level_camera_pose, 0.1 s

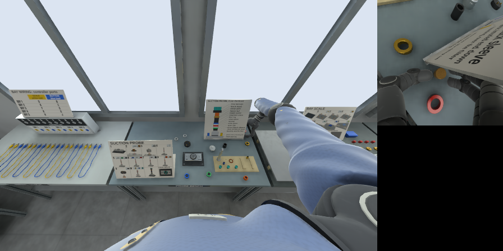R 484 922 713, -54 81 -24, -72 -29 63, 31, tips 0 -27 158, 15 26 160, -15 26 160. Base. Head -9 48. Camera 945, 0 75 66, 100 0 0
R621731428446581476428471563031t500500500i500500500m500500500 B500500500 E500500

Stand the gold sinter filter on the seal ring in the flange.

R620733427446581476428471563031i500499500
